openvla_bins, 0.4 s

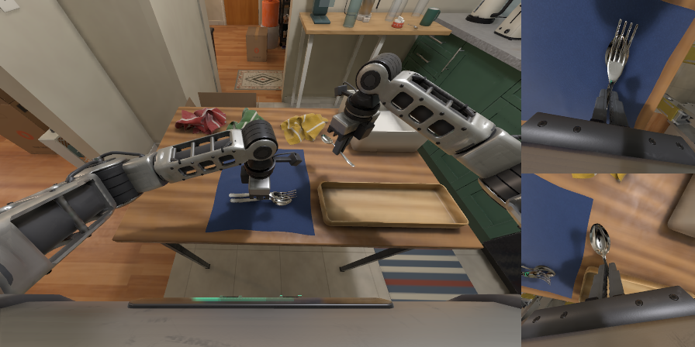R 229 -71 508, 0 58 81, 88 -39 28, 6. L -2 58 501, 0 58 81, -1 81 -58, 7. Base. Head 0 54. Camera 1338, 0 -58 -81

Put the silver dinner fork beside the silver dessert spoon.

128 128 128 128 128 128 11 128 130 131 128 128 128 9 128 128 128 128 128
